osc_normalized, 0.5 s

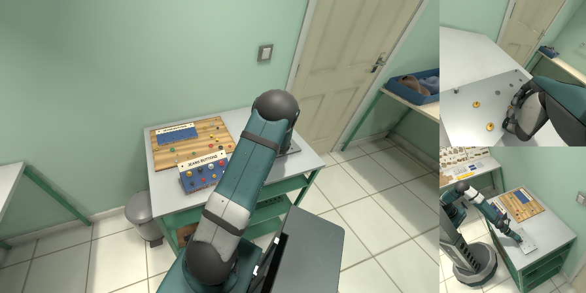R 65 -609 14, 23 -8 -97, -34 -94 0, 4, tips 18 33 106, 18 60 108, 6 44 68. Base. Head -60 46. Camera -20 103 748, 35 -60 -72, -87 -50 0

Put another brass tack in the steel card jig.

[-0.012, -0.033, 0.000, 0.000, -0.002, -0.012, 0.93, 0.000, 0.000, 0.000, 0.000, 0.000, 0.000, 0.000, -0.001, 0.028, 0.000, 0.000, 0.000, 0.000, 0.000]
